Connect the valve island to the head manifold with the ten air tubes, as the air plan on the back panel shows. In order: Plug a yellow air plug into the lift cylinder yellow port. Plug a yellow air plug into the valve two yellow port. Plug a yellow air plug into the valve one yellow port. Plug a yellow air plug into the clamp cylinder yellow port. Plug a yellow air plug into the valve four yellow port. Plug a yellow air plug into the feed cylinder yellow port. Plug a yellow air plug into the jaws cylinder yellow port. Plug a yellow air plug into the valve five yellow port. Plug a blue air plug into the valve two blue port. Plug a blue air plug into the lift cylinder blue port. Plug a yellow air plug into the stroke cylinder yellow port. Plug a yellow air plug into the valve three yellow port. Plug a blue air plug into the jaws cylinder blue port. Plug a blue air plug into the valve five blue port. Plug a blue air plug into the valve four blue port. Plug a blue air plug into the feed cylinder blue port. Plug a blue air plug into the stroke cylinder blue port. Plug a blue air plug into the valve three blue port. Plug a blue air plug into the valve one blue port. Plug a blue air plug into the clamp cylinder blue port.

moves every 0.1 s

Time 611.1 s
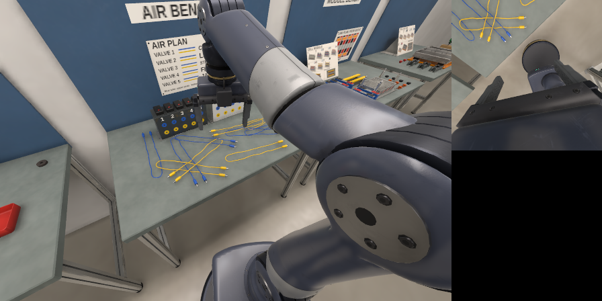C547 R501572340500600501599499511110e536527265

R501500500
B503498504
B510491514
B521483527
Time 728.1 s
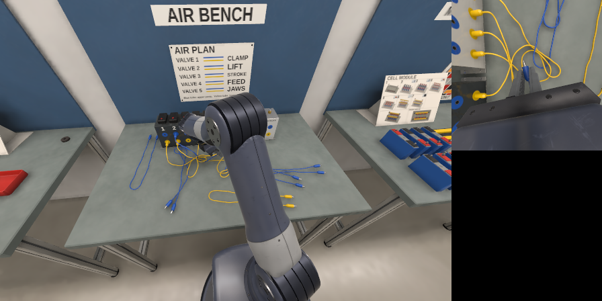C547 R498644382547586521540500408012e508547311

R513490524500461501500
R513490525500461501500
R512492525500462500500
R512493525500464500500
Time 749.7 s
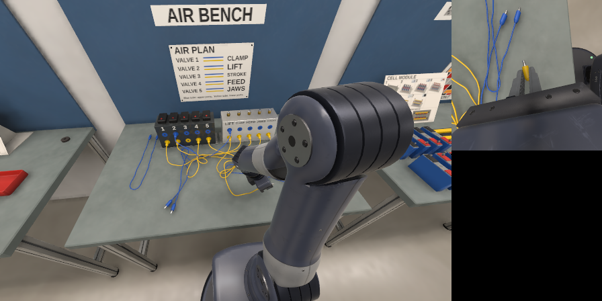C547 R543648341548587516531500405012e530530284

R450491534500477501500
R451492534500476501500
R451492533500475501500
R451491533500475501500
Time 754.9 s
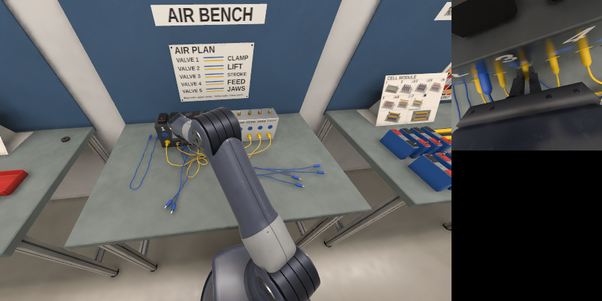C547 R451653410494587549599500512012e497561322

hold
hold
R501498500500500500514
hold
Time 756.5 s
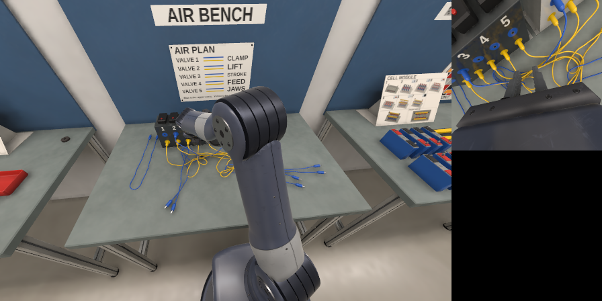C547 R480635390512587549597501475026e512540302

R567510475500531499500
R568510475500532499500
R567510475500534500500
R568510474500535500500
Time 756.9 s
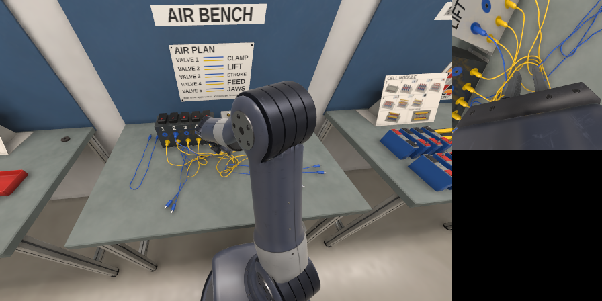C547 R508639379532587538575501434026e519536298

R568510474500535499500
R569511474499535499500
R569511474499535499500
R568510474500533499500
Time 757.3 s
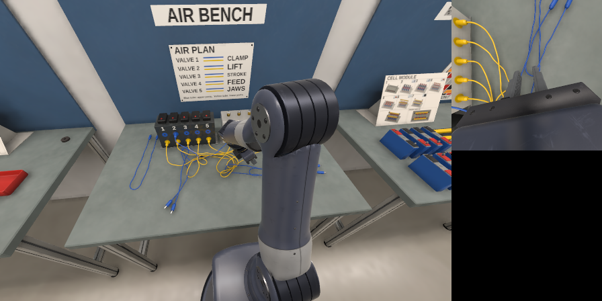C547 R533643369546587520539501408026e526536300

R568510474500532499500
R568510474500530500500
R565510475500526500500
R560510477500522499500
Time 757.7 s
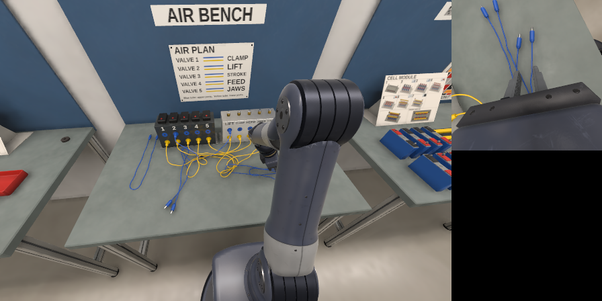C547 R562647359550587498494501400026e536536302

R551508480500517499500
R540506484500512499500
R529504488500508499500
R519503493499505500500
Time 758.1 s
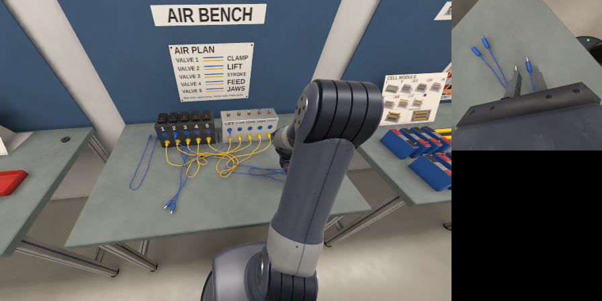C547 R581650351549586487472501404026e544537304

R512502496499503500500
R507501498
R503500499
hold
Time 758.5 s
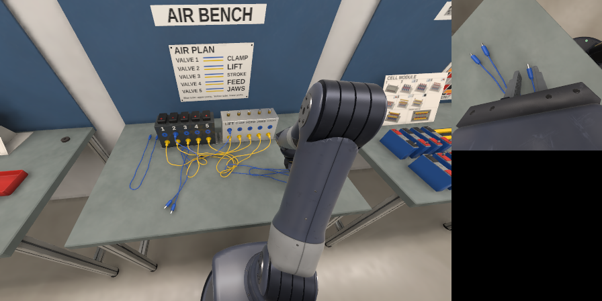C547 R586651349548586484468500405026e546538305

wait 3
R499500499
hold
R500500500
hold
hold
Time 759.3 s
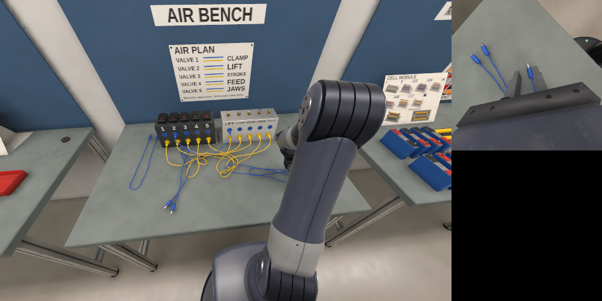C547 R586651349548586484468500405026e546538305

R500507498
R500515498501501500500
R500522498
R499523499
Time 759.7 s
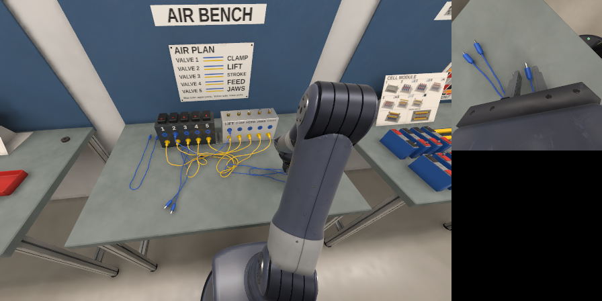C547 R586657349548586484467501406026e547540309

R500519499
R500512500
R500507499
R500503500
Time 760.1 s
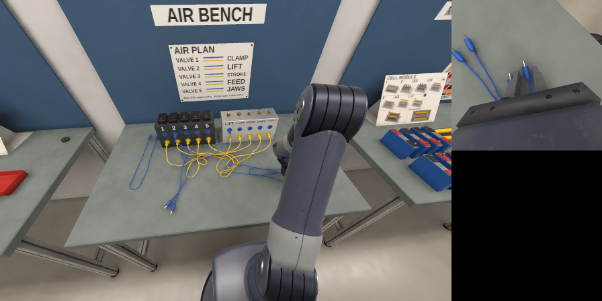C547 R585663349548586484467501406026e548543313

R500501499
R500501499500500500474
hold
hold
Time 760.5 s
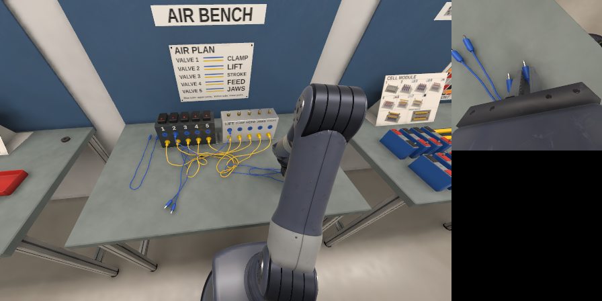C547 R585663349548586484467501405013e548543313

hold
hold
hold
R501493501
R501483501501498500500
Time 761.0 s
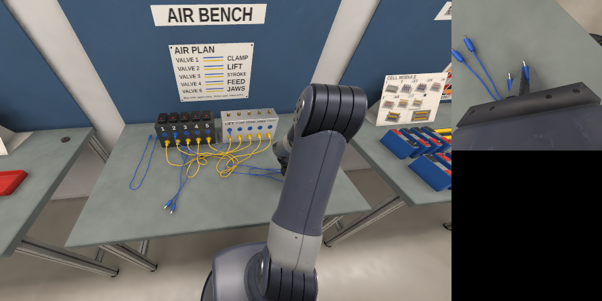C547 R585662349548586484467501405012e547543312

R499468502500491500500
R496456505500484500500
R492447511500477500500
R490446517500472500500
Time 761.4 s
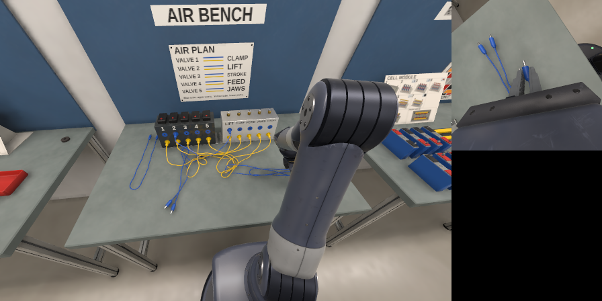C547 R584645352550586496489501401012e543534298

R485450526500467500500
R481460533499465500500
R476471541499463500500
R474483544500463501500
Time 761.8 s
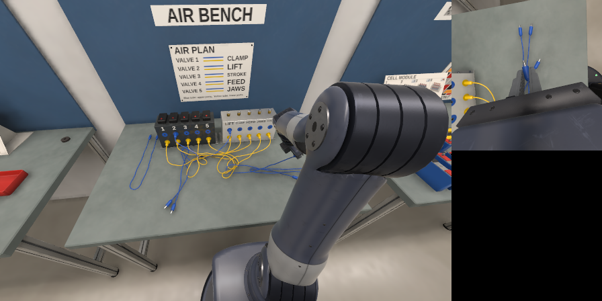C547 R577628363548586518534501406012e540530285

R473491547500462501500
R474497547500462500500
R472500549501462500500
R472502547501464500500
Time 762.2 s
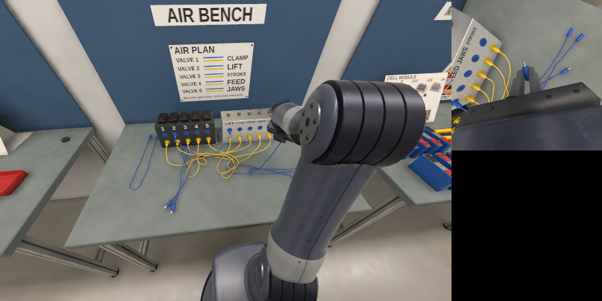C547 R565625384531587539579500438012e540532291

R472505548500464500500
R474510547500467501500
R479521540500471501500
R485529531501476501500
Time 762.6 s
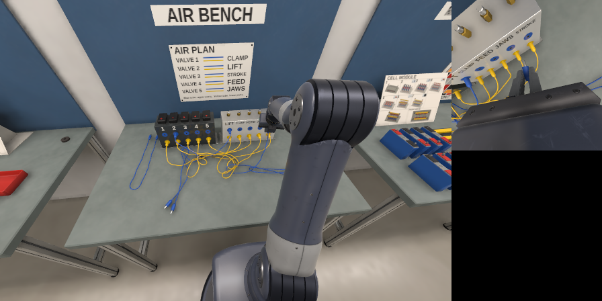C547 R552630406506587549599500489012e541538305

R492527524501483501500
R496522520500488500500
R498514515500492500500
R499508510500496500500
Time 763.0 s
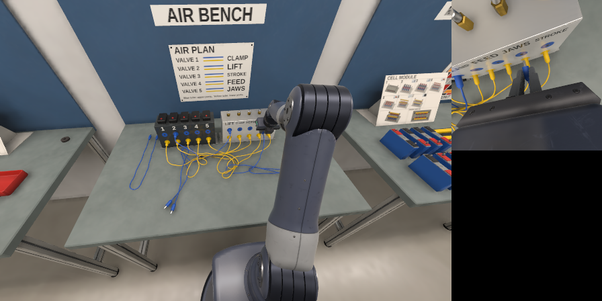C547 R550639415495587550600500510012e543544316

R500504505500498500500
R500502502
hold
hold
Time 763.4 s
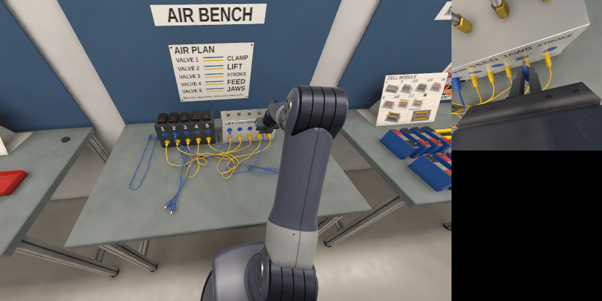C547 R550640417495587549599500511012e544546317

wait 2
R499499501
R499498502
R499499502
hold
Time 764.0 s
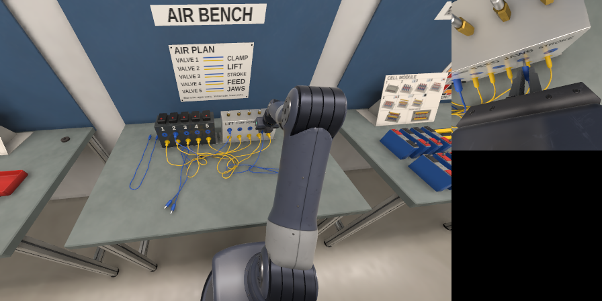C547 R549640418495587549599500511012e544546318

R500499502
R500499504
R500499506
R499499508
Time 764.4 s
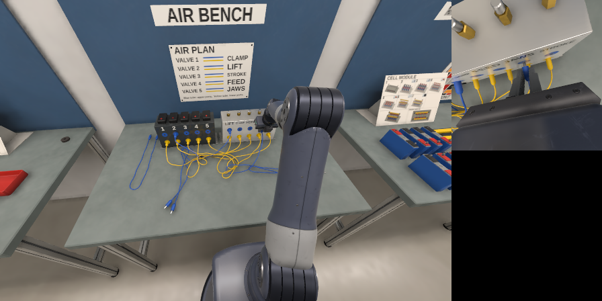C547 R549640420495587549599500511012e544547319

R499499510
R499499509
R499500509
R499500509
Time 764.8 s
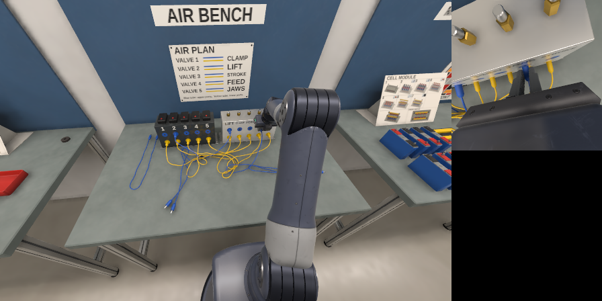C547 R549640422495587548599500512012e544548321

hold
hold
R500499502
R500499498
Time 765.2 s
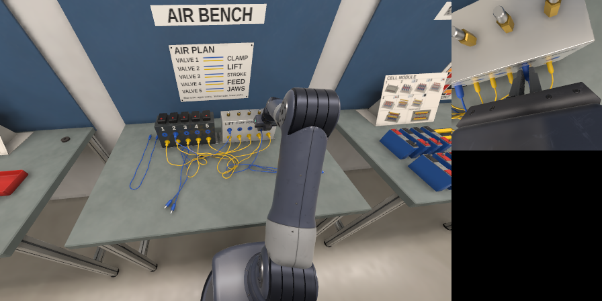C547 R549640422495587549599500512012e544548321

hold
R500499498
hold
hold
R500499498500500500513
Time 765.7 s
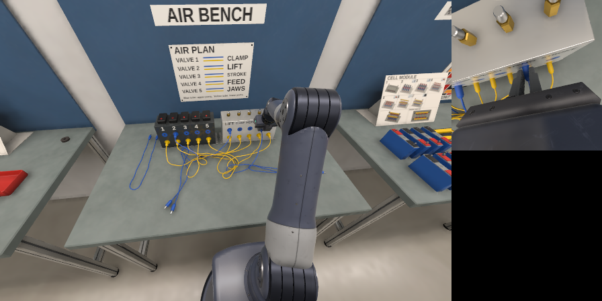C547 R549640422495587549599500511014e544548320

hold
hold
hold
R501496497
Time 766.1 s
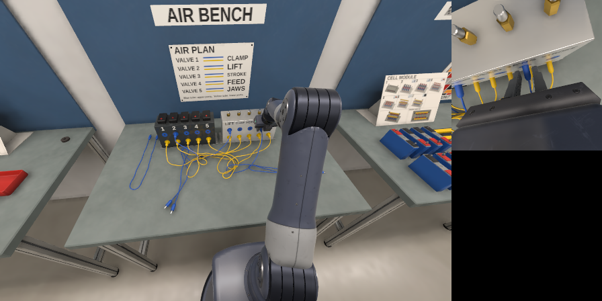C547 R549640421495587549599500511025e544548320

R501490492
R504485483501505501500
R510482472501514501500
R515486465500523500500
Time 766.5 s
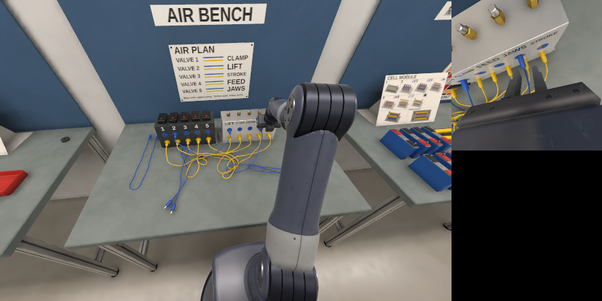C547 R552634412501586551600501497025e543542313

R517496465500527499500
R518503468500529500500
R517506471500530500500
R517508473500531500500
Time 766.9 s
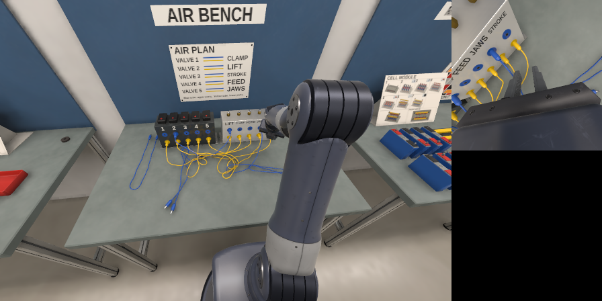C547 R558635400519586547592501461025e540537304

R517510473500533500500
R518510473499535500500
R518510472500536500500
R519511471500538500500
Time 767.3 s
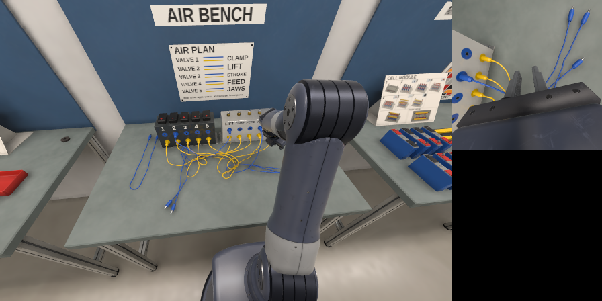C547 R567640387541586529555501417025e539537305

R519512470500539500500
R520512470500538500500
R521512469500538500500
R521512468500536500500
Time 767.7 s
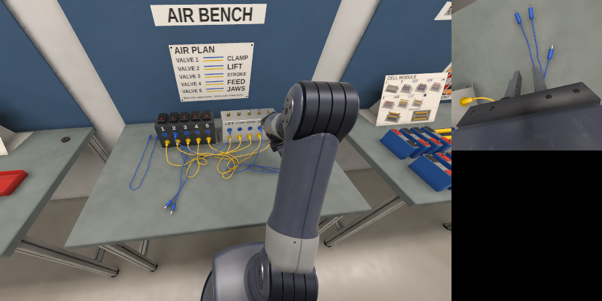C547 R576645374550586502501501400025e540540309

R520512468500533499500
R518511471500528499500
R516509475500522500500
R513507480499516500500
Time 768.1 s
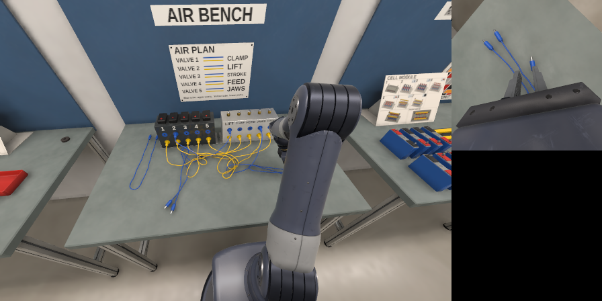C547 R582650364548586484467502406025e545542312

R509505485499510500500
R505503491500505500500
R503501495
R502500498500501500500
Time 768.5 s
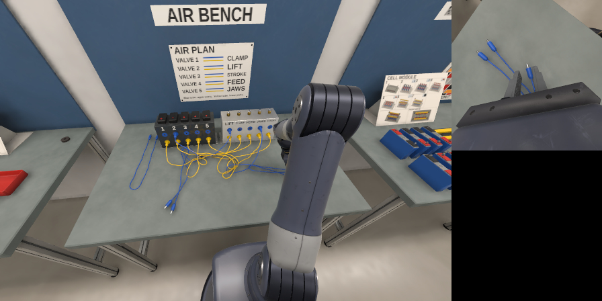C547 R585651359546586479457501410025e546543313

R501500499
R500500499
hold
hold
R500507499500499500500
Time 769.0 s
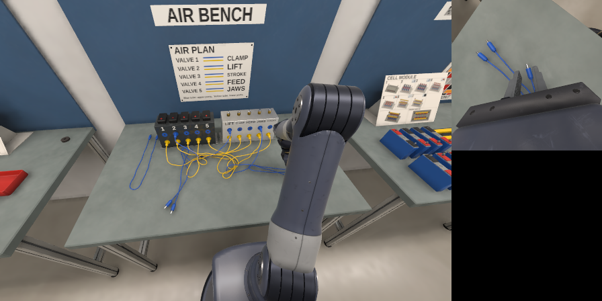C547 R585652359546586479457501410025e547543313

R500515499
R500521499500498500500
R500523499
R500519499
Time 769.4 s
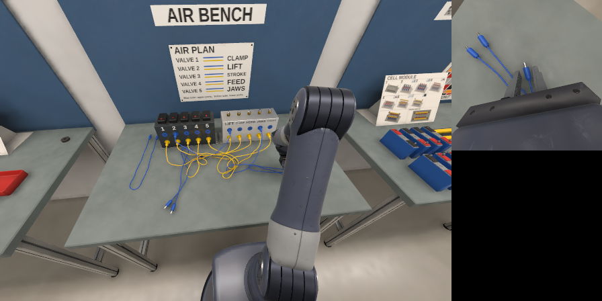C547 R585660359547586480459501409025e547546317

R500513499
R500507499
hold
R500500499
R500500499500499501474
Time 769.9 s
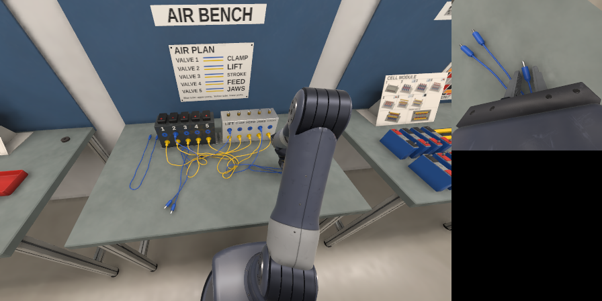C547 R585663359547586480459501409025e548548320

hold
R500500499500500500500
hold
hold
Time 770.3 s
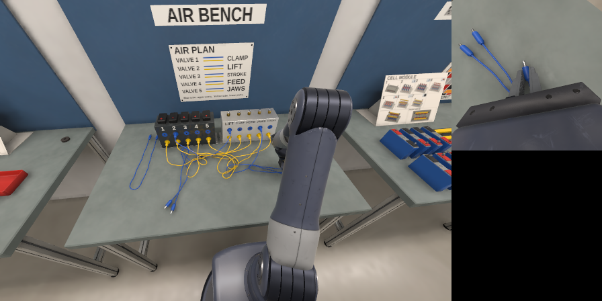C547 R585663359546586480459501409012e548548319

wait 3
R500493500
R500483500501499500500
R496468501501495500500
R492455502500491500500
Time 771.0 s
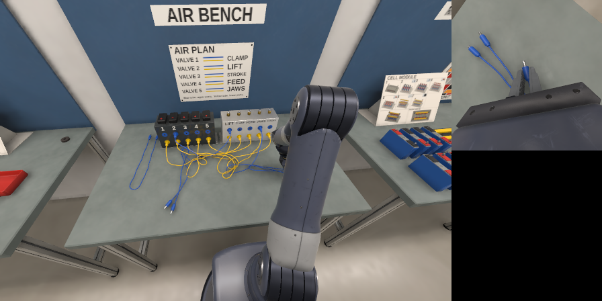C547 R585658359547586481461501408012e546544314

R487446504499488500500
R483442506500485500500
R481443507500483500500
R480442508500481500500
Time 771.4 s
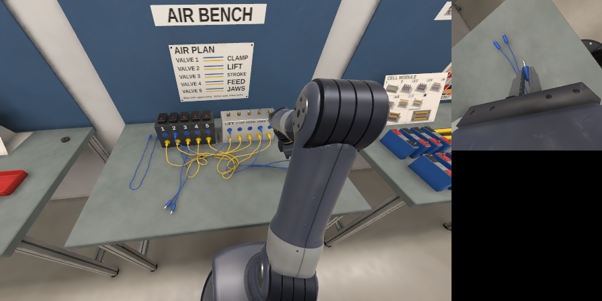C547 R579635361550586491480501402012e541534298

R477443509499479500500
R474445510500478500500
R468454512500478500500
R460460516500477500500
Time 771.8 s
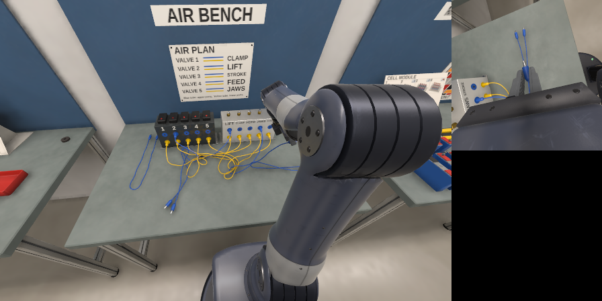C547 R566609367550586509516501401012e537530283

R453471519500476500500
R447481521500474500500
R444491523500474500500
R443497523500474501500
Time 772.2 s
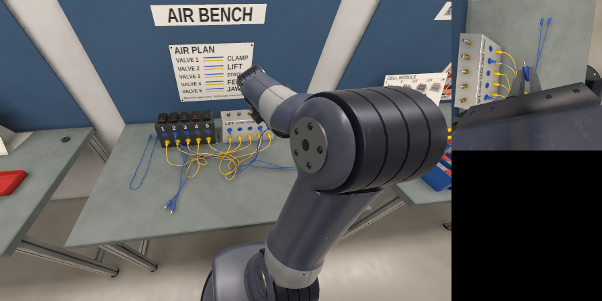C547 R547600374545586525547500412012e533529281

R445501523500475501500
R444501523500474501500
R444502523500474501500
R443502523501474501500
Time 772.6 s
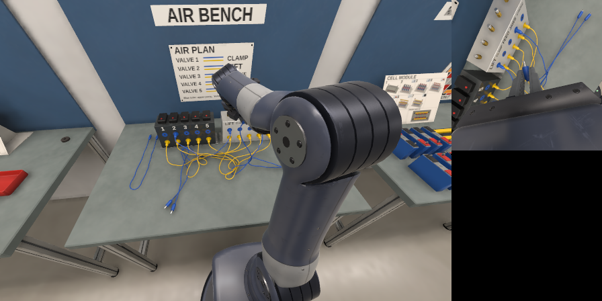C547 R522600384532586539577500436012e529530285

R445508523501476501500
R446515522500476501500
R452527520500478501500
R458537517500479501500
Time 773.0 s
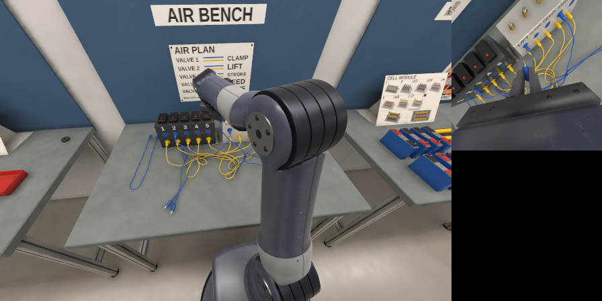C547 R498604394516586548595500468012e522534294

R467547514500480500500
R475553512501481500500
R481553513500484501500
R486546515500487501500
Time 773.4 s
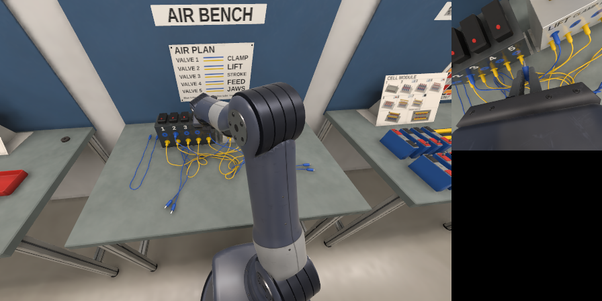C547 R483627401501586551600500499012e516540304

R491535516500491501500
R495525515500494501500
R498516513500496501500
R499509509
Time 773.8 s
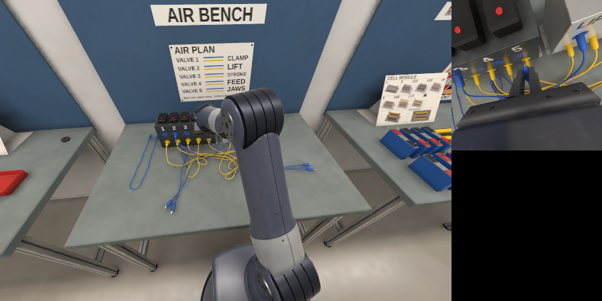C547 R479639407494586550599500510012e514546313

R500504505501499500500
R501501502
hold
hold
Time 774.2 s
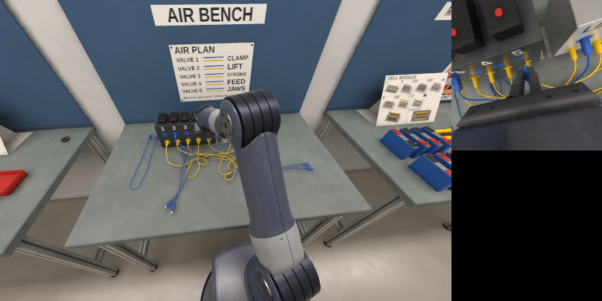C547 R479640409494586551599500511012e513547314

hold
R501499500
hold
R501499501
R501498502
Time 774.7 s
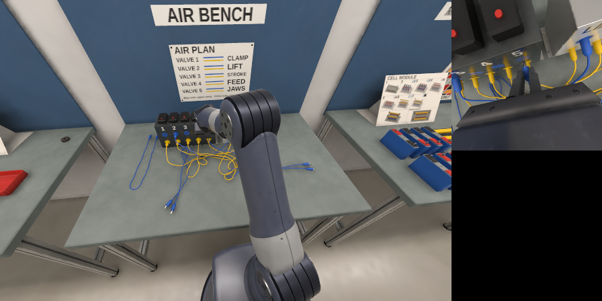C547 R479640410494586551599500511012e513547315

R501498502
hold
R500499502
R500499505
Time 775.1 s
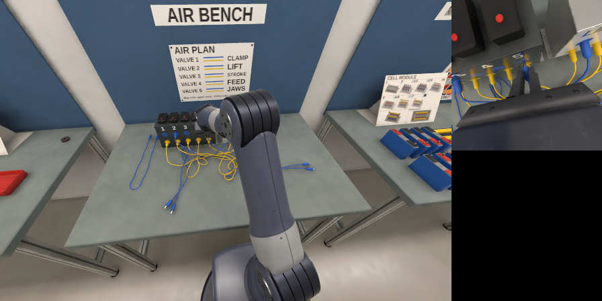C547 R479640411494586551599500511012e513548315

R500499507
R500499509
R500500510
R500500511
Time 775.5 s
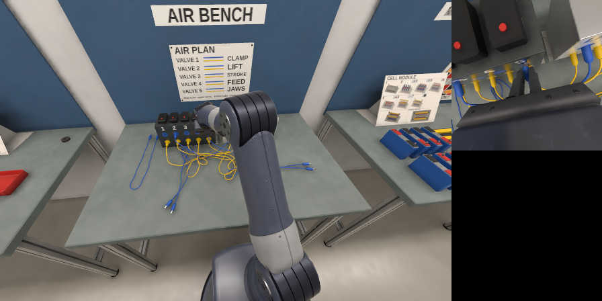C547 R479640413494587550599500511012e513549318

R500500511
R500500508
hold
hold
